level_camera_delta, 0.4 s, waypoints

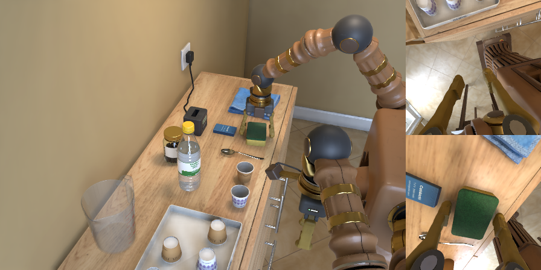R 184 763 1041, 0 100 0, 99 0 -15, 85. L 202 595 485, 0 100 0, 32 0 95, 39. Camera 789, 0 60 80, 100 0 0

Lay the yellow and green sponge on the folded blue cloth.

R500503501500500500500
